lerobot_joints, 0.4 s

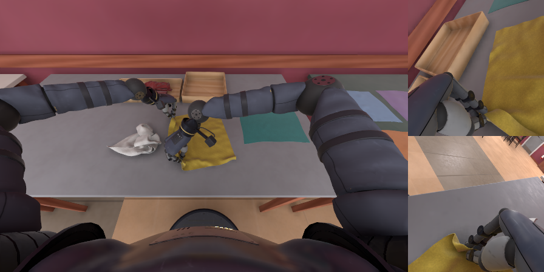R joints 88 13 -107 98 117 -45 -52, 369 100 22, -1 1 -100, -52 85 2, 0, tips 15 38 125, 25 49 125, 7 52 126, -10 40 60, -21 40 54. L joints 93 45 -110 94 82 -36 14, 597 157 40, 0 0 -100, -77 64 0, 0, tips 16 -36 125, 24 -48 125, 6 -48 124, -11 -43 56, -22 -42 51. Torso joints 622. Base. Head 0 54. Camera 123 0 523, 58 0 -81, 0 -100 0
{"right_j1.pos": 88.5, "right_j2.pos": 12.6, "right_j3.pos": -107.1, "right_j4.pos": 97.5, "right_j5.pos": 117.0, "right_j6.pos": -44.9, "right_j7.pos": -52.2, "right_grip.pos": 0, "right_thumb_x.pos": 14.6, "right_thumb_y.pos": 37.8, "right_thumb_z.pos": 125.4, "right_index_x.pos": 24.5, "right_index_y.pos": 49.3, "right_index_z.pos": 125.4, "right_middle_x.pos": 6.6, "right_middle_y.pos": 51.7, "right_middle_z.pos": 126.1, "right_ring_x.pos": -9.7, "right_ring_y.pos": 40.0, "right_ring_z.pos": 59.7, "right_little_x.pos": -21.0, "right_little_y.pos": 39.7, "right_little_z.pos": 54.4, "left_j1.pos": 93.1, "left_j2.pos": 45.1, "left_j3.pos": -109.7, "left_j4.pos": 94.3, "left_j5.pos": 82.2, "left_j6.pos": -36.0, "left_j7.pos": 14.2, "left_grip.pos": 0, "left_thumb_x.pos": 15.6, "left_thumb_y.pos": -36.2, "left_thumb_z.pos": 124.8, "left_index_x.pos": 24.4, "left_index_y.pos": -47.9, "left_index_z.pos": 125.0, "left_middle_x.pos": 6.1, "left_middle_y.pos": -47.8, "left_middle_z.pos": 124.5, "left_ring_x.pos": -10.5, "left_ring_y.pos": -43.0, "left_ring_z.pos": 55.9, "left_little_x.pos": -22.0, "left_little_y.pos": -41.8, "left_little_z.pos": 51.0, "t1.pos": 621.6, "forward.pos": 0.0, "left.pos": 0.0, "turn_left.pos": 0.0, "pan.pos": 0.0, "tilt.pos": 54.4}

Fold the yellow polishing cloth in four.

{"right_j1.pos": 89.2, "right_j2.pos": 12.7, "right_j3.pos": -106.4, "right_j4.pos": 98.0, "right_j5.pos": 117.2, "right_j6.pos": -45.4, "right_j7.pos": -51.6, "right_grip.pos": 0, "right_thumb_x.pos": 15.6, "right_thumb_y.pos": 53.2, "right_thumb_z.pos": 120.7, "right_index_x.pos": 22.3, "right_index_y.pos": 42.9, "right_index_z.pos": 123.6, "right_middle_x.pos": 5.7, "right_middle_y.pos": 44.9, "right_middle_z.pos": 122.8, "right_ring_x.pos": -9.7, "right_ring_y.pos": 40.9, "right_ring_z.pos": 57.3, "right_little_x.pos": -21.2, "right_little_y.pos": 40.7, "right_little_z.pos": 51.3, "left_j1.pos": 93.1, "left_j2.pos": 45.1, "left_j3.pos": -109.7, "left_j4.pos": 94.3, "left_j5.pos": 82.1, "left_j6.pos": -36.0, "left_j7.pos": 14.2, "left_grip.pos": 0, "left_thumb_x.pos": 15.8, "left_thumb_y.pos": -49.0, "left_thumb_z.pos": 120.4, "left_index_x.pos": 22.3, "left_index_y.pos": -42.6, "left_index_z.pos": 123.0, "left_middle_x.pos": 5.7, "left_middle_y.pos": -43.6, "left_middle_z.pos": 122.3, "left_ring_x.pos": -10.7, "left_ring_y.pos": -43.3, "left_ring_z.pos": 55.7, "left_little_x.pos": -21.5, "left_little_y.pos": -41.8, "left_little_z.pos": 51.0, "t1.pos": 621.6, "forward.pos": -0.1, "left.pos": 0.0, "turn_left.pos": 0.0, "pan.pos": -0.1, "tilt.pos": 54.4}
